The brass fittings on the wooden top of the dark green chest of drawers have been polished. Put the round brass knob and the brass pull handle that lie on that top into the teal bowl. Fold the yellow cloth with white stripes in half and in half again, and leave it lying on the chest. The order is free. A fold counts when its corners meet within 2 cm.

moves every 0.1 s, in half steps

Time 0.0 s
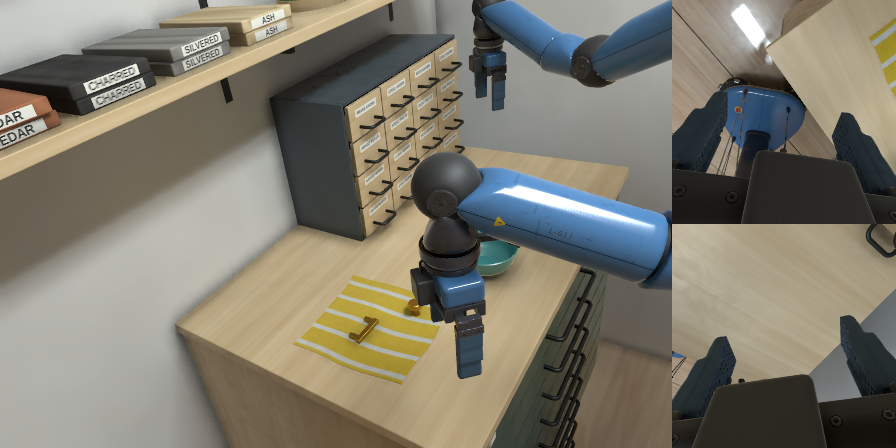C532 R577629578500600500484500599094e613590509 L518633378500600500484500599094e593592356

hold
R500504500 L500504500
R500514500e500514500 L500514500e500514500
R502526499e500530500 L502526499e500530500
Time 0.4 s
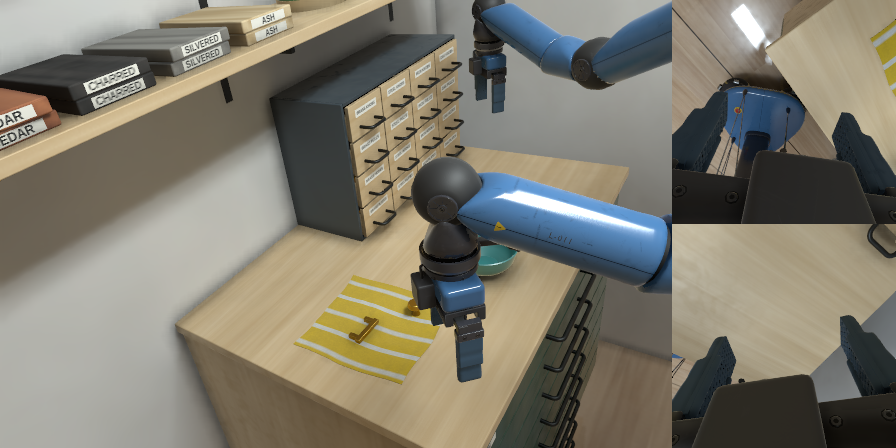C532 R577632578500600500484500599094e613591509 L518635378500600500484500599094e593593356

R500536500e500540500 L502538499e500540500
R500546500e500542500 L500546500e500542500
R500550500e501544497 L500550500e502542499
R500544500e502542499 L500544500e500540500
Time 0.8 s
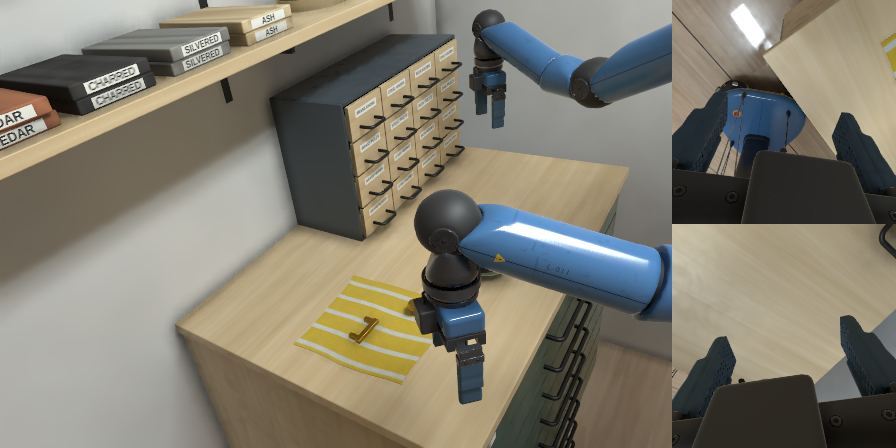C532 R577642578500600500484500599094e613600509 L518646378500600500484500599094e593602356

R502538499e500540500 L500538500e500540500
R502536499e500540500 L500536500e500540500
R500540500e500540500 L502540499e500542500
R500540500e500540500 L502540499e500542500
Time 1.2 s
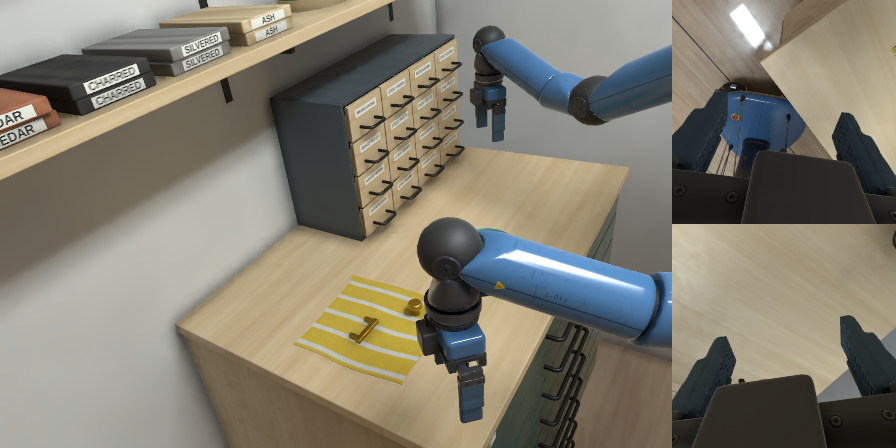C532 R577651578500600500484500599094e613609509 L518655378500600500484500599094e593612356

R500540500e500540500 L500540500e500540500
R500540500e500540500 L500540500e500540500
R500540500e500540500 L500538500e500540500
R502538499e500540500 L500538500e500540500
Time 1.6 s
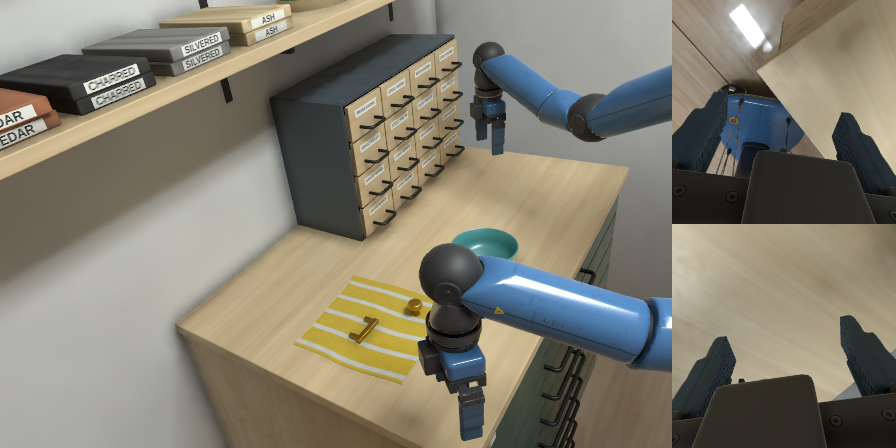C532 R577660578500600500484500599094e613619509 L518664378500600500484500599094e593621356

R502532499e500538500 L500532500e500538500
R500520500e499532503 L502522499e498532501
R500506500
hold
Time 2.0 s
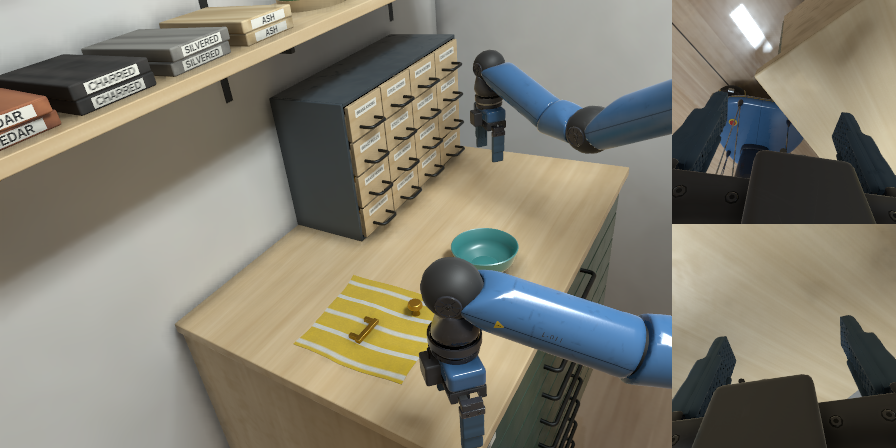C532 R577664578500600500484500599094e613625509 L518668378500600500484500599094e593627356

hold
R502502499
hold
R498500496
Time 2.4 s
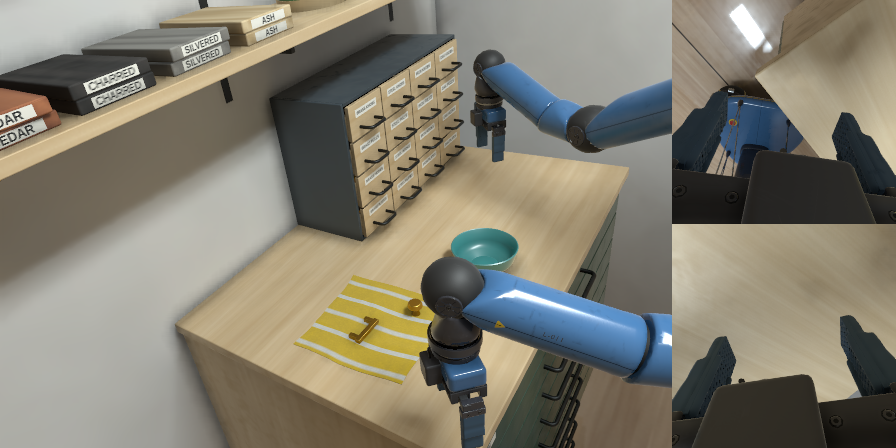C532 R578664578500600500484500599094e613625509 L518668378500600500484500599094e593627356

R492496484505502504500
R483490466511502508500
R473486449519502515500
R465482433524504521500 L499500498500500500496
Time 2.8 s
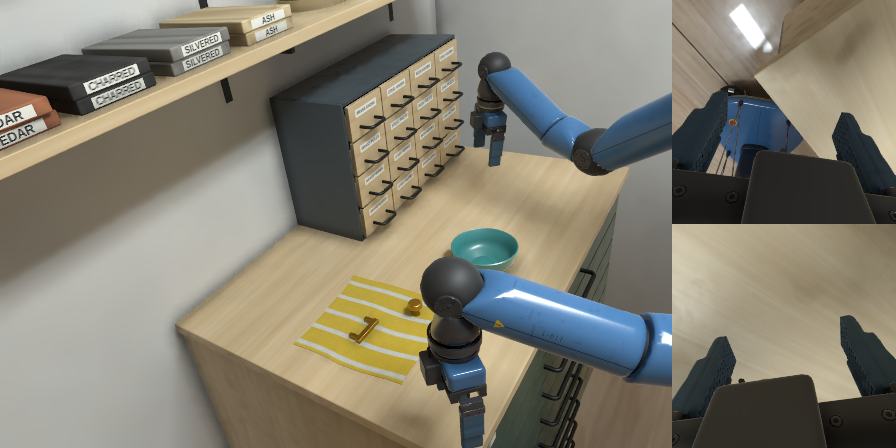C532 R573662569491599511487488598094e614634502 L518668378500600500484500599094e593627356

R458482418524504524500 L497500504501504502500
R449484407519504524500 L494498514503508505488
R445488398509504522500 L491496525505512509500
R443492394502504521500 L486496534506518511477
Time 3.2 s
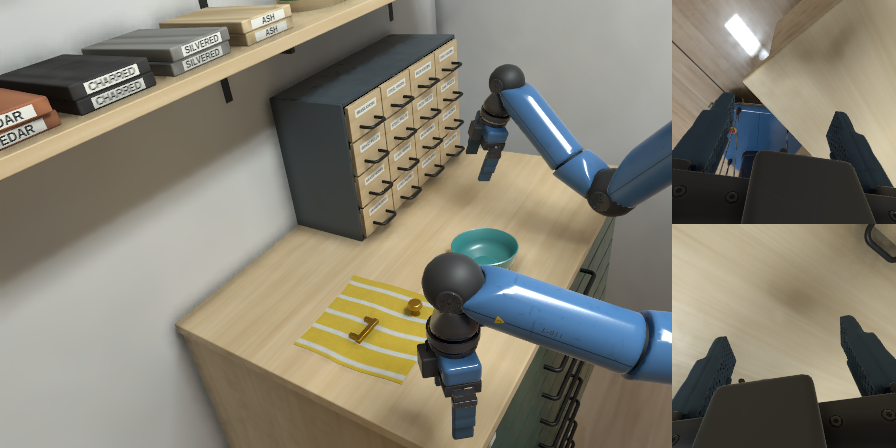C532 R562658548475594523493474596094e616649485 L516667382495600502492497600076e593627357

R442498393498504519500 L480494544507524514500
R442502393494502514500 L478494552509528518489
R442504393490502512500 L477494555508530520500
R442504393490504512500 L476492558507530521489
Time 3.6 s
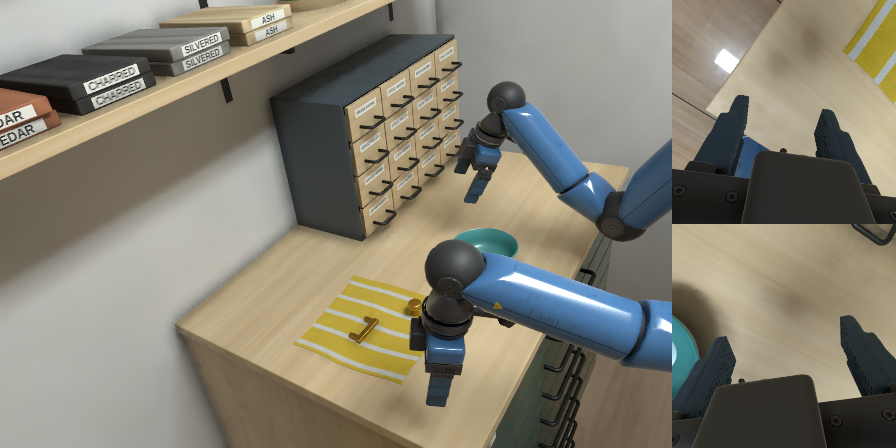C532 R549659524465591521499478597094e615655472 L511666394483598510515492599053e594627360

R442504393489504510500 L476492558505530522500
R442502393486502507500 L475492556505530522489
R442502393485504506500 L476492558503530523500
R442504393487504505500 L475492556503528523493
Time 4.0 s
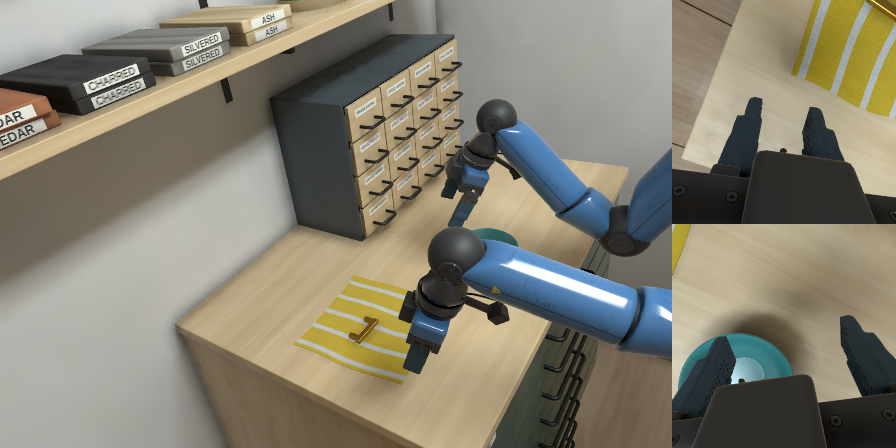C532 R536659500461591513503487599094e613657463 L505664407470594518538494592032e595625364

R442504393488504502500 L478494550502524521500
R443504394488504499484 L483496541501520520497
R443508394489504497500 L486496530501516515500
R446514395487504493470 L490498521501510511500
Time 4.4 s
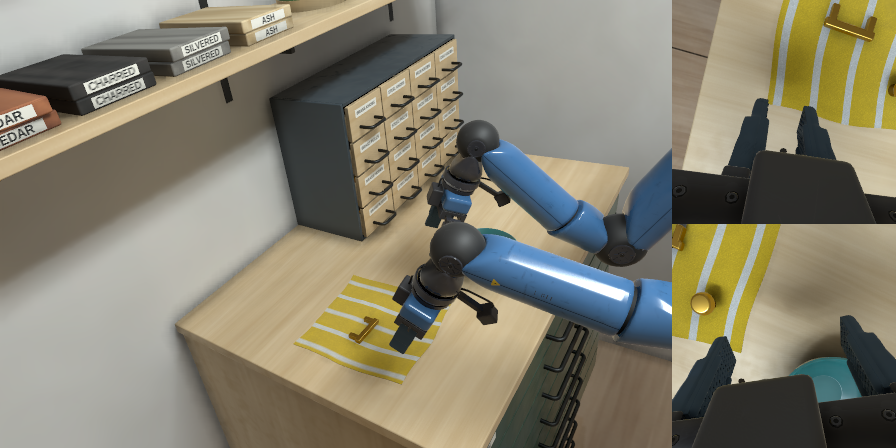C532 R525660479462592508506494600094e607656455 L502664414462589524551499586028e596625367

R448520401489506488500 L495498512501506506500
R450526409492506484472 L500500504
R460526424494504489500
R472520447
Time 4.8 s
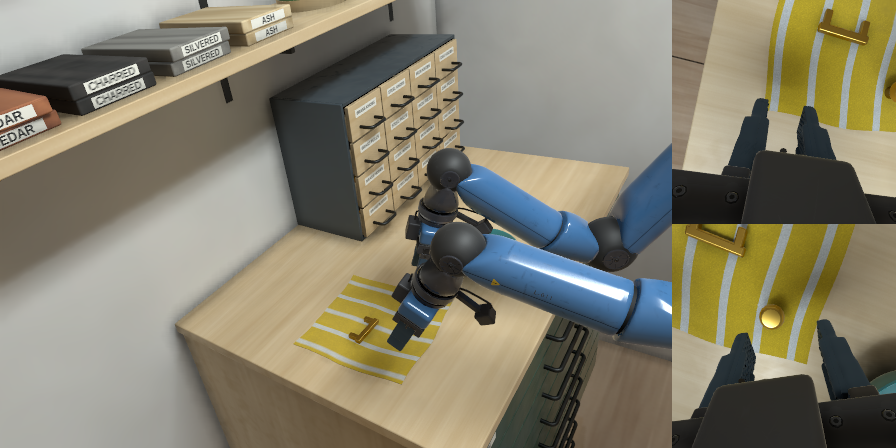C532 R514667457472596504510499599057e598652447 L501664416460588525553500585028e596625367

R485510472
hold
R502500499498500501500
hold
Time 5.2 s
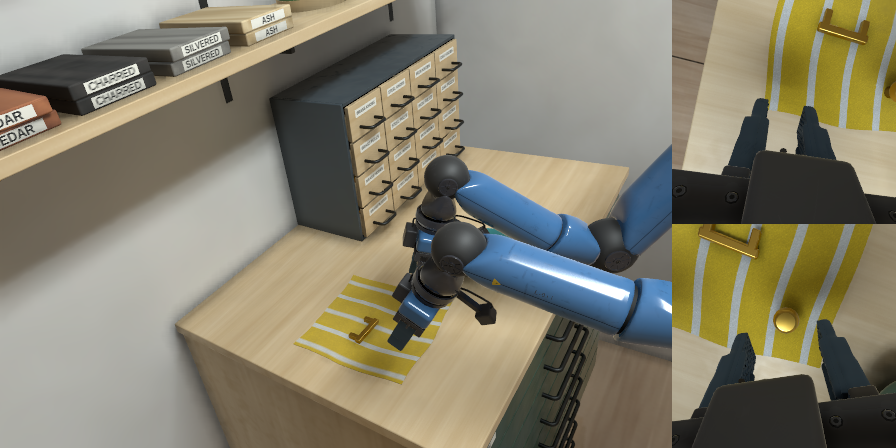C532 R513668455471596503511500599057e598652446 L501663416460588525553500585028e596625367

hold
R498512501
R496530502500500500497
R495548503499500498497
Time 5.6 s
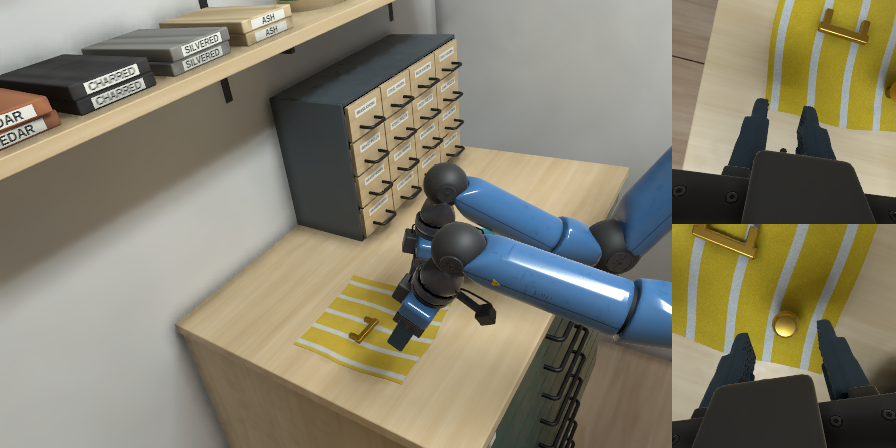C532 R512672455472596503510500599057e599653446 L501664416460588525553500585028e596625367

R492556502500500496500
R492554502
R494546501499500498500
R496530502
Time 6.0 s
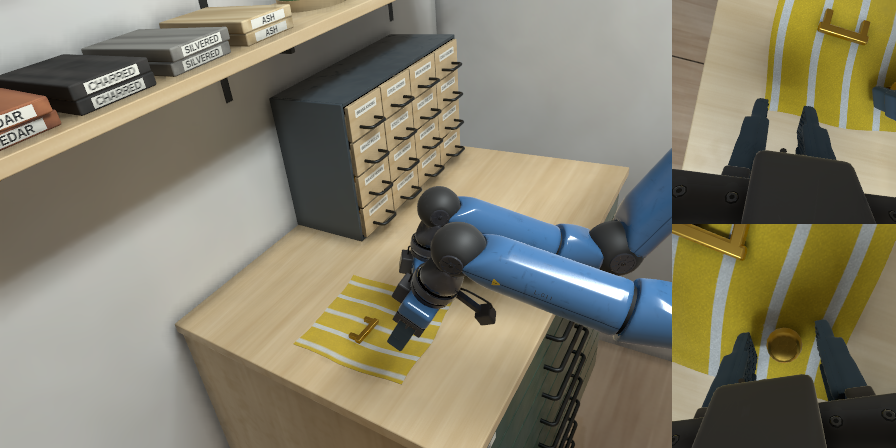C532 R510684456474597502510500599054e600654446 L501664416460588525553500585028e596625367

hold
hold
R502498499500500500460
R502500499500500500460
R500500500500500500460
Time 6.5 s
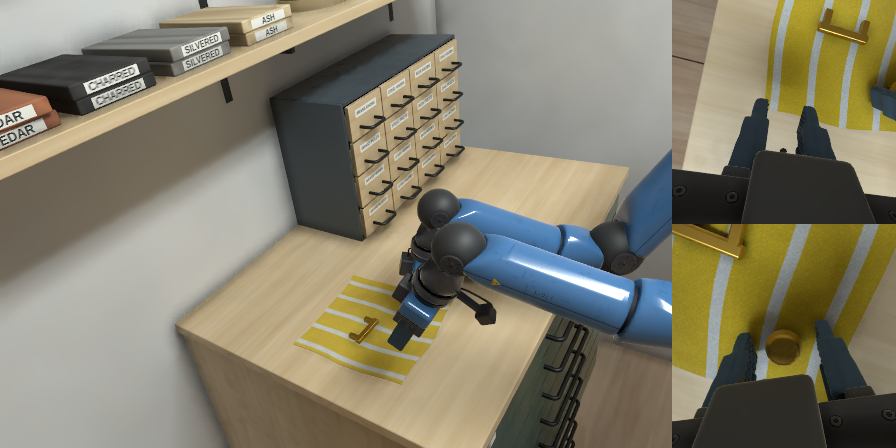C532 R510684456474597502510500599054e601654446 L501663416460588525553500585028e596625367

hold
R500498500500500500460
R500498500500500500470
hold
